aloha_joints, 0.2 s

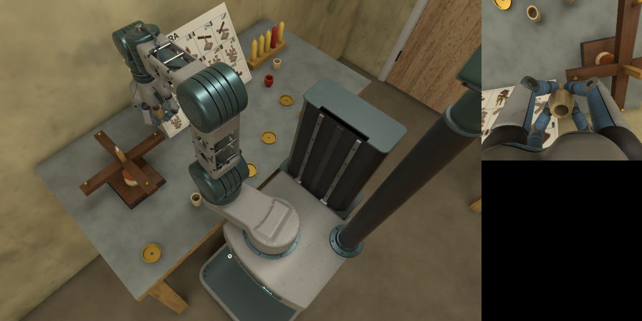R joints 78 16 -8 116 1 72 -40, 74 -446 206, -1 0 -100, 58 -82 0, 21, tips 0 -20 157, 19 0 157, 0 20 157, -22 0 157. Torso joints 595. Base. Camera 330 137 938, -37 -36 -86, -71 71 1
[1.363, 0.271, -0.140, 2.025, 0.017, 1.252, -0.693, 0.13, 0.000, -0.020, 0.157, 0.019, 0.000, 0.157, 0.000, 0.020, 0.157, -0.022, 0.000, 0.157, 0.595, 0.000, 0.000, 0.000]

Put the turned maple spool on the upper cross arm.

[1.277, 0.225, -0.099, 1.886, -0.006, 1.357, -0.639, 0.04, 0.000, -0.005, 0.149, -0.004, 0.000, 0.144, 0.000, -0.005, 0.144, 0.001, 0.000, 0.145, 0.595, 0.000, 0.000, 0.000]
